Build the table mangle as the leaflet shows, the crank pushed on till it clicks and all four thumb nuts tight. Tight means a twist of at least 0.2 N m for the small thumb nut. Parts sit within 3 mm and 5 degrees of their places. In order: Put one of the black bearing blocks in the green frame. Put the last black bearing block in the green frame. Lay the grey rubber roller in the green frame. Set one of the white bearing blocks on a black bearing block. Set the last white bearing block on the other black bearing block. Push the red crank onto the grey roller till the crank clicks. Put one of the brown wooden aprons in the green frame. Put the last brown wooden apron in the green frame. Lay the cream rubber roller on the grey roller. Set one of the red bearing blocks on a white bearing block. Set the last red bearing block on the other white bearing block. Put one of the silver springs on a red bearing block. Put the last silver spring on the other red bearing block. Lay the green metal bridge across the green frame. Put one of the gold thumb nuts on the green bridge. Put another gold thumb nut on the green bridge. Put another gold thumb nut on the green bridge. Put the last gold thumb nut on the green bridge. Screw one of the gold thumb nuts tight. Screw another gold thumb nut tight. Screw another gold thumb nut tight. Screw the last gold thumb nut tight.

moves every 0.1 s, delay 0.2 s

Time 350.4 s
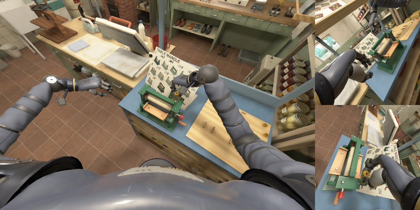C559 R518620346502600499430502572017t515530624i523562625m506563626r490543556l478542551e579611282 L428623347541590515415543469020t515470625i524436626m507436626r490460566l478461559e369586259

R454496530500477501500e470471538
R454497531500477501500e465469535
R455499530500477501500
R460504527500480501500
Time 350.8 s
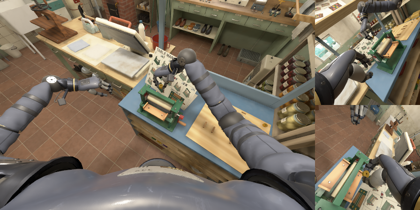C559 R497618359502600499409503542017t515530624i523562625m506563626r490543556l478542551e564599299 L428623347541590515415543469020t515470625i524436626m507436626r490460566l478461559e369587259

R468510522500484501500e465473517
R483516512501491501500e484484509
R496517504e500496502
R502512500e505501499
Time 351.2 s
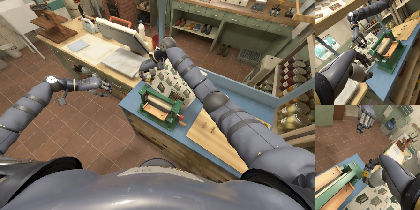C559 R481621370503600499401503514017t515530624i523562625m506563626r490543556l478542551e550587308 L429623346541590515415543469020t515470625i524436626m507436626r490460566l478461559e369586259

hold
hold
hold
hold
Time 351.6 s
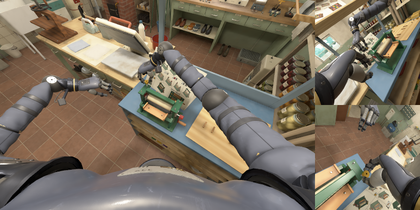C559 R481625370502600500401502514017t515530624i523562625m506563626r490543556l478542551e551587308 L428623347541590515415543469020t515470625i524436626m507436626r490460566l478461559e368587259

hold
R502502499500500501500
R502504498501500502500
R501505498501500502500
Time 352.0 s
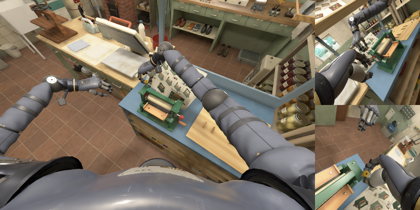C559 R481625370502600500401502514017t515530624i523562625m506563626r490543556l478542551e552588307 L428623347541590515415543469020t515470625i524436626m507436626r490460566l478461559e369587259

R501504499
R500504500500500501500
R500504500
R501503500
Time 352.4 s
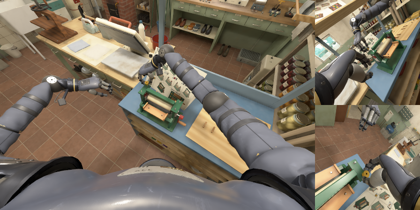C559 R481627370499600501401499514017t515530624i523562625m506563626r490543556l478542551e552590306 L428623347541590515415543469020t515470625i524436626m507436626r490460566l478461559e369587259

R501501500
hold
hold
R500501500
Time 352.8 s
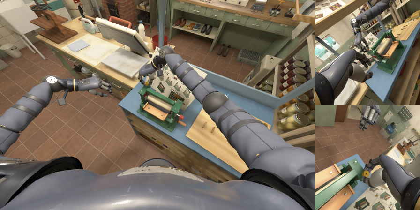C559 R481629370499600500401499514017t515530624i523562625m506563626r490543556l478542551e552590306 L428623347541590515415543469020t515470625i524436626m507436626r490460566l478461559e369587259

R500503500
R500505499
R500504499500501500500
R500502500500508500500
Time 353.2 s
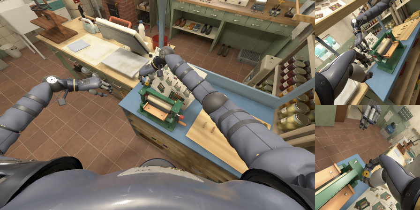C559 R481630370499600500401499514017t515530624i523562625m506563626r490543556l478542551e552590306 L428623347541590515415543469020t515470625i524436626m507436626r490460566l478461559e369587259

R500501500500517500500
R500501500500529500500
R500501500500540500500
R500501500500545500500
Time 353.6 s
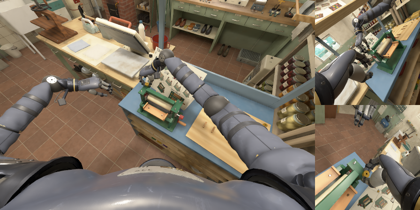C559 R481630370499600500408499539017t515530624i523562625m506563626r490543556l478542551e555595303 L428623347541590515415543469020t515470625i524436626m507436626r490460566l478461559e369587259

R499501500500547499500
R499501500500547499500
R499501499500546500500e485499501
R499501499500546500500e489482514
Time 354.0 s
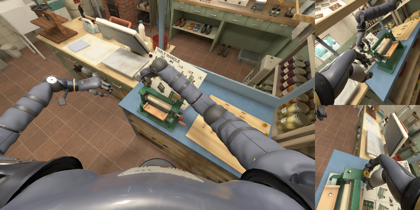C559 R481630370500600501455499589017t515530624i523562625m506563626r490543556l478542551e552602298 L428623347541590515415543469020t515470625i524436626m507436626r490460566l478461559e369587259

R500501500500543499500e485474519
R500500500500527499500e487481513
R500500500500510499500
hold
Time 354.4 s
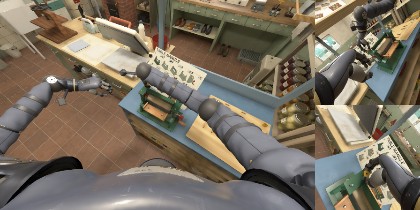C559 R481630370500600501511499599017t514530624i523562625m506563626r490543556l478542551e548594304 L428623347541590515415543469020t515470625i524436626m507436626r490460566l478461559e369587259

hold
R500500500t502511497i499496499m500493497e502497502
R500499500t501504499i500498499m500498499e503494504
Rt500499500i500501500m500501500
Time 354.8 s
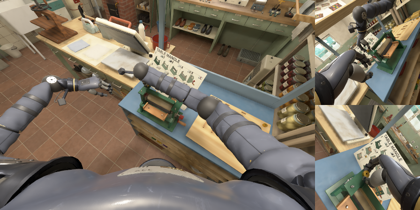C559 R480630370501600501513499599017t514530624i523562625m506563626r490543556l478542551e547593304 L428623347541590515415543469020t515470625i524436626m507436626r490460566l478461559e369587259

R500498500t500498500i500502500m500502500
R500491500t500497500i500503500m500503500e503492505
R500483500t500496500i500504500m500504500e505484510
R501478500t500493500i500508500m500507500r500498504l500499504e506480511
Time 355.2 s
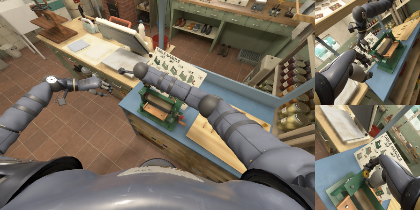C559 R480628370501600501513499599022t514528624i524564625m506566626r490543556l478542551e548590306 L428623347541590515415543469020t515470625i524436626m507436626r490460566l478461559e369587259

R501479500r500499504l500499503e505480510
R500486500m500504499r500498507l501498506e503487506
Rt501499500l500500503e501495502
Rr500500504l500500503
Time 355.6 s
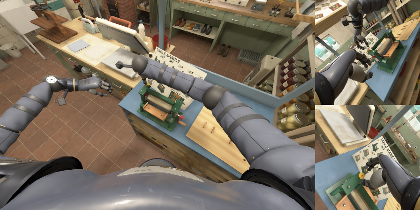C559 R481621370501600501513499599036t514521624i524572625m506572626r490541560l478540554e550583310 L428623347541590515415543469020t515470625i524436626m507436626r490460566l478461559e369587259

Rr500500502l500500502
Rr500500502
R504499499
R514499496499502501500r500500502l500500501e510511495
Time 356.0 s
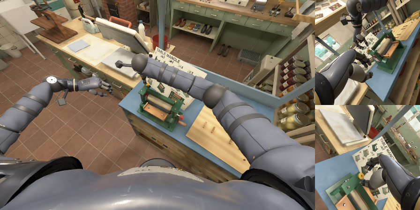C559 R481621370501600501513499599036t515521624i524572625m506573625r490541564l478540558e550583310 L428623347541590515415543469020t515470625i524436626m507436626r490460566l478461559e369587259

R528499492499505501500e518521490
R542498490499508501500e525527485
R555495488499511501500e530530480
R564495486500513500500l501499501e532530476
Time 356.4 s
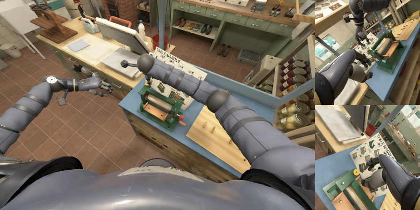C559 R492619367499600500520500598036t515521624i524572625m506573625r490541566l478540559e558590306 L428623346541590515415543469020t515470625i524436626m507436626r490460566l478461559e369587259

R564495485500513499500e530526475
R556495486500512498500e524520477
R541496489500509498500e516513483
R521498494500505499500e508507491
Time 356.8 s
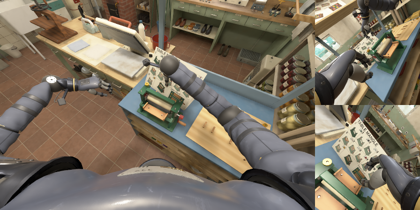C559 R518617360499600501538500593036t515521624i524572625m506573625r490541566l479539560e570602295 L428623347541590515415543469020t515470625i524436626m507436626r490460566l478461559e369587259

R506500498500502499500
hold
hold
hold
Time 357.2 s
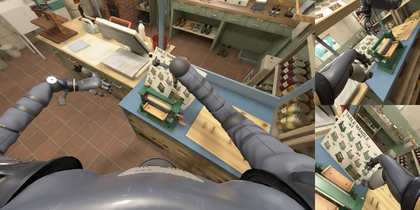C559 R524617359501600501542499591036t515521624i524572625m506573625r490541566l479539560e573604293 L428623347541590515415543469020t515470625i524436626m507436626r490460566l478461559e369587259

R515502496500503500500t500498500i500502500m500501500
R531504492500507500500
R544506489500509500500i500502500m500501500
R551508488500511500500
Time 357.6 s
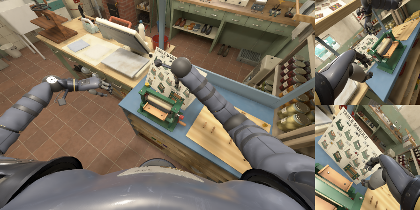C559 R531618357501600501547499588038t515520624i524573625m507574625r490541566l479539560e577605290 L428623347541590515415543469020t515470625i524436626m507436626r490460566l478461559e369587259

R553509487500512500500e534503477
R553509487500511500500
R553509488500511500500
R552509488500512500500
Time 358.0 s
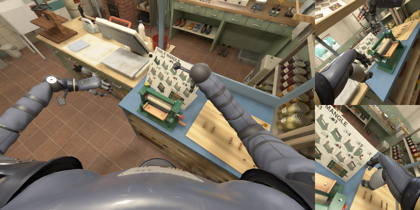C559 R554621351501600501561499579040t515519624i524574625m507574625r490541566l479539560e591606280 L428623347541590515415543469020t515470625i524436626m507436626r490460566l478461559e369586259

R552510487499512500500
R552511487499511500500e527494472
R552512487500511500500e526492472
R552513487500512499500e523493472
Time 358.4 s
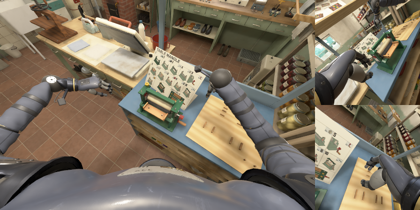C559 R577626346500600500574500567040t515519624i524574625m507574625r490541566l479539560e603605267 L428623347541590515415543469020t515470625i524436626m507436626r490460566l478461559e369586259

R552514488500512499500
R551514488500511500500
R551514487500511500500
R551515488500511500500
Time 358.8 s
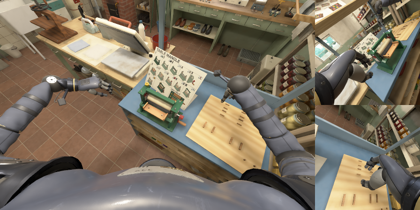C559 R600632340500600500585500553040t515519624i524574625m507574625r490541566l479539560e612602255 L428623347541590515415543469020t515470625i524436626m507436626r490460566l478461559e369587259

R551517488500511500500
R551517488500511499500e511490483
R550517488500511499500e510490486
R550518488500511500500
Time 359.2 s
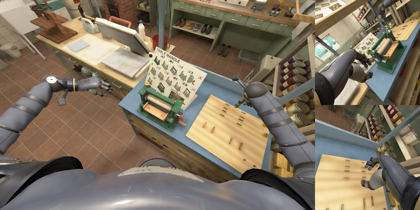C559 R623639334500600500592500538040t515519624i524574625m507574625r490541566l479539560e617598246 L428623347541590515415543469020t515470625i524436626m507436626r490460566l478461559e369587259

R550519488500511500500
R549520488500511499500
R548521488501511499500
R549521488501511500500
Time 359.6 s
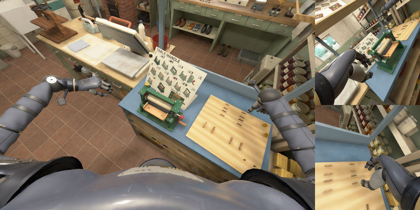C559 R645648329500600500598500522040t515519624i524574625m507574625r490541566l479539560e619596242 L428623347541590515415543469020t515470625i524436626m507436626r490460566l478461559e369587259

R549521488500511500500
R548522489500511499500e499499512
R547522489500510499500
R544522490500509499500
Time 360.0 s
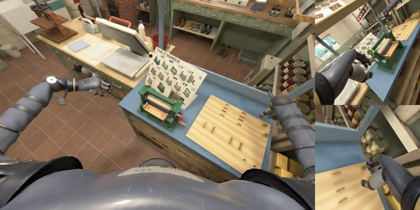C559 R667658323499600500600501505040t515519624i524574625m507574625r490541566l479539560e619596245 L428623347541590515415543469020t515470625i524436626m507436626r490460566l478461559e369587259

R528523494500506499500
R511521498500503499500
R502512500
hold
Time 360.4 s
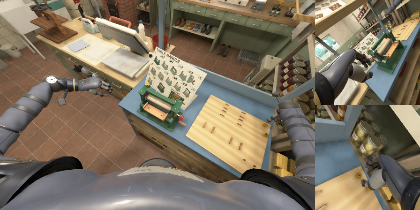C559 R680668320500600500600500495040t515519624i524574625m507574625r490541566l479539560e616598252 L428623347541590515415543469020t515470625i524436626m507436626r490460566l478461559e369587259

hold
R500500500
hold
R500502501
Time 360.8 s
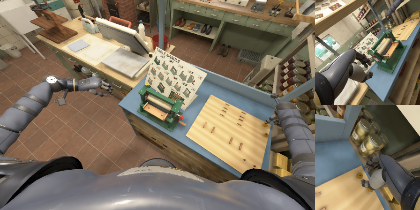C559 R680668320500600500600500495040t515519624i524574625m507574625r490541566l479539560e616598253 L428623347541590515415543469020t515470625i524436626m507436626r490460566l478461559e369587259

R499508501
R499514501
R499519501
R499522501
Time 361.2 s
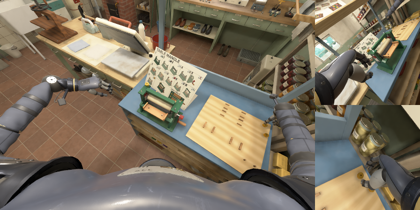C559 R680672320500600500600500495040t515519624i524574625m507574625r490541566l479539560e615599255 L428623347541590515415543469020t515470625i524436626m507436626r490460566l478461559e369587259

R500518501
R500512500
hold
R500501500
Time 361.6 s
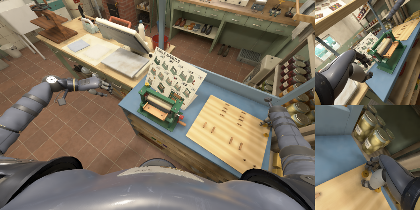C559 R680680320500600500600500495040t515519624i524574625m507574625r490541566l479539560e612600260 L428623346541590515415543469020t515470625i524436626m507436626r490460566l478461559e369587259

R500500500
hold
Rt500505500i500496500m500496500
Rt500506500i500495500m500495500
Ri500495500
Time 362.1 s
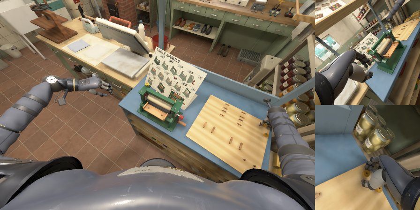C559 R680680321500600500600500495040t515519624i524574625m507574625r490541566l479539560e611601260 L428623347541590515415543469020t515470625i524436626m507436626r490460566l478461559e369587259

Rt500505500i500495500m500495500
Rt500504500i500495500m500495500
Rt500504500i500495500
Rt500504500i500495500m500495500
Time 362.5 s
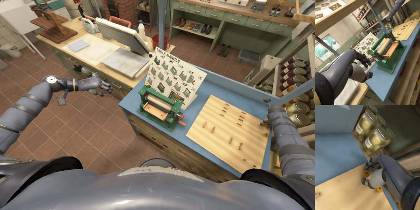C559 R680680320500600500600500495027t515526624i524568625m506568625r490541566l479539560e611601260 L428623347541590515415543469020t515470625i524436626m507436626r490460566l478461559e369587259

Rt500504500i500495500m500495500
R500500500500500501500t500501500i500499500m499500500
Rt500506498i499497499m500499499r500500499l500500499
R500499500t501512496i499495498m500496498r500500497l500500497
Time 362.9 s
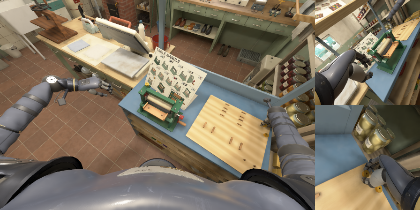C559 R680680320500600500600500495020t515528625i524563626m507564626r490541566l479539560e611600260 L428623347541590515415543469020t515470625i524436626m507436626r490460566l478461559e369587259

R500492500t501515495i499493497m500494497l501500497
R500483499r500500497
R500477499i499492498m499493498r500500497l501501497
R500477500
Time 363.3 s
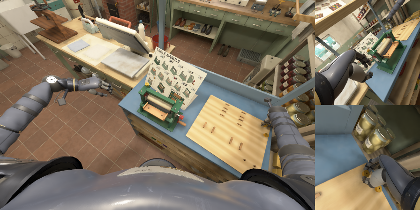C559 R680678320499600500600501495018t515531624i524564625m506564625r490541564l479539557e613600257 L428623346541590515415543469020t515470625i524436626m507436626r490460566l478461559e369586259

R500485500r500500497
Rr500500497l500500498
hold
Rm500494497r500501497l500500498
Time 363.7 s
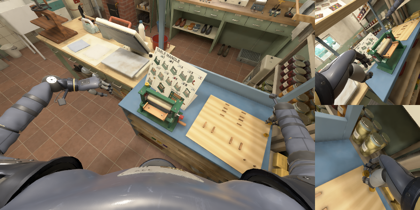C559 R680670320500600500600500495018t515530624i524563626m506563625r490540561l479540554e615599254 L428623347541590515415543469020t515470625i524436626m507436626r490460566l478461559e369587259

R497499501500499500500
R485494503500495500500
R472489504500490500500r499501498l500501499
R460485506500485500500e509497471
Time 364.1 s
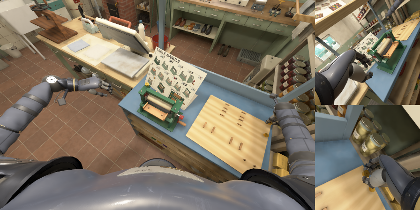C559 R678670321499600500600501497018t515530624i524563626m506563625r490541558l479540552e615599252 L428623347541590515415543469020t515470625i524436626m507436626r490460566l478461559e369587259

R453483507500482500500e510494472
R450483508500481500500e508494477
R450482509500481501500r500501499l500501500e506493482
R450482509500481501500e506493487
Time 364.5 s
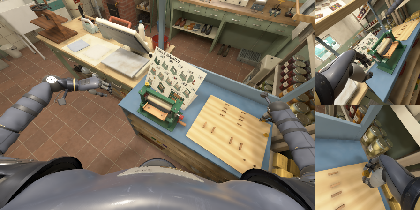C559 R660663324500600500598500520018t515530624i524563626m506563625r490542556l478541551e619597240 L428623347541590515415543469020t515470625i524436626m507436626r490460566l478461559e369587259

R450483509500481501500e505493491
R450483508500481501500
R450482508500481501500
R450483508499481500500
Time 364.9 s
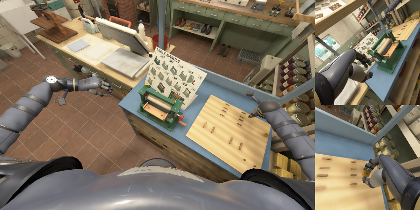C559 R638655328500600500588500547018t515530624i524563626m506563625r490543556l478542551e621595235 L428623347541590515415543469020t515470625i524436626m507436626r490460566l478461559e369587259

R451483509500481500500
R450484509500481501500
R450485509500482501500
R450485509500481501500e498502513
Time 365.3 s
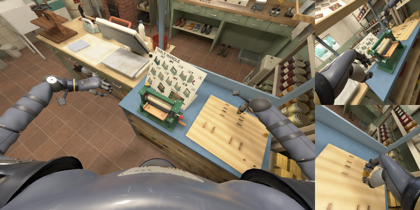C559 R616648332500600500571500571018t515530624i524563626m506563625r490543556l478542551e621595236 L428623347541590515415543469020t515470625i524436626m507436626r490460566l478461559e369587259

R450485509500481501500t501509498i499494498m501496499e497503515
R450486509500481500500i499493498e494507517
R449487508500481500500
R449486508500481501500i499494498
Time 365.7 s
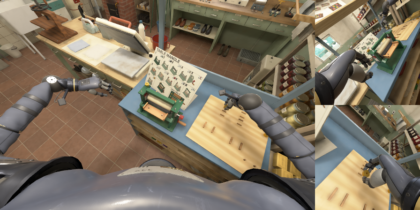C559 R594641336500600500548500588018t515530624i524563625m506563625r490543556l478542551e619597243 L428623347541590515415543469020t515470625i524436626m507436626r490460566l478461559e369587259

R450486509500481501500t502511497
R450487509500481500500
R449488509500481500500
R449489509500481501500
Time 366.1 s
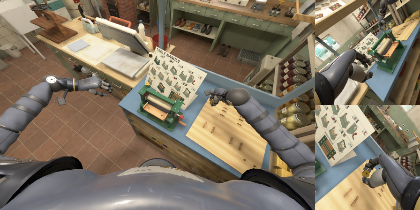C559 R571635340500600500520500598018t515530624i524563625m507563625r490543556l478542551e613601253 L428623347541590515415543469020t515470625i524436626m507436626r490460566l478461559e369586259

R449489509500481501500
R449489509500481501500i498493498
R449489508500481501500t501512497m499495498
R449490508501481500500
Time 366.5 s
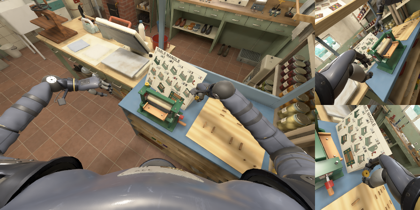C559 R548630344500600500490500600018t515530624i524563625m507563625r490543556l478542551e604605266 L428623347541590515415543469020t515470625i524436626m507436626r490460566l478461559e369586259

R449490509501481500500t502514497i499492498m499494498
R449490509500481501500e474496531
R449491509500480501500
R449492509500480501500i498491497
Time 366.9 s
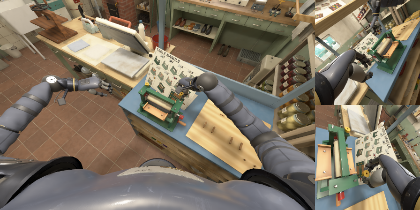C559 R525625348500600500462500592018t515530624i524563625m506563625r490543556l478542551e592605280 L428623347541590515415543469020t515470625i524436626m507436626r490460566l478461559e369586259

R449492508500481500500
R448492508501481500500
R448492509501481501500
R449492509500481501500
